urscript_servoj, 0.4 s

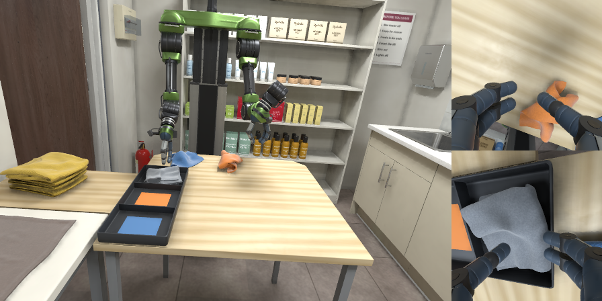R joints -10 12 95 -11 -51 -167, 657 -143 75, 28 0 -96, -96 1 -28, 40, tips 0 -29 145, 12 28 146, -12 28 146. L joints 13 24 100 43 -111 118, 586 262 172, 0 0 -100, 34 -94 -1, 25, tips 0 21 145, 12 -20 147, -12 -20 147. Torso joints 646. Base. Camera 1749 75 534, -94 4 -34, 1 100 8
servoj([-0.1745, 0.2017, 1.6629, -0.1936, -0.8964, -2.9191]) # right
rq_move(174) # right
set_thumb([0.000, -0.029, 0.145]) # right
set_index([0.012, 0.028, 0.146]) # right
set_middle([-0.012, 0.028, 0.146]) # right
servoj([0.2183, 0.4115, 1.7475, 0.7456, -1.9356, 2.0565]) # left
rq_move(205) # left
set_thumb([0.000, 0.021, 0.145]) # left
set_index([0.012, -0.020, 0.147]) # left
set_middle([-0.012, -0.020, 0.147]) # left
set_torso([0.646])
set_base([0.000, 0.000, 0.0000])

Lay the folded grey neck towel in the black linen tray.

servoj([-0.1713, 0.2192, 1.6561, -0.1784, -0.9443, -2.9322]) # right
set_thumb([0.000, -0.030, 0.145]) # right
set_middle([-0.012, 0.029, 0.146]) # right
set_thumb([0.000, 0.022, 0.145]) # left
set_index([0.012, -0.020, 0.146]) # left
